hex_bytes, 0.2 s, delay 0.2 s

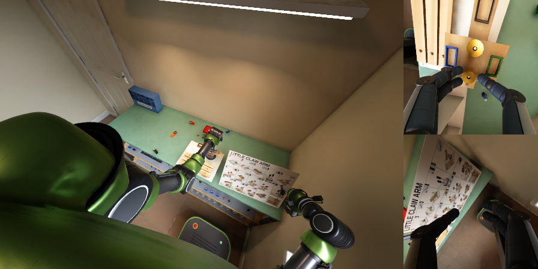R 384 673 138, 13 97 22, 21 19 -96, 41, tips 0 -30 145, 12 28 147, -12 29 147. L 100 879 548, -4 100 -9, 35 10 93, 26, tips 0 21 144, 12 -22 146, -12 -22 146. Base. Camera 1824, 0 79 61, 100 0 0

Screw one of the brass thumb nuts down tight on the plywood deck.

800800800800800800AB580080080080080080080080080080E7FB7CA81F7A04B2C3A80080F7FB800800800800800800800800800
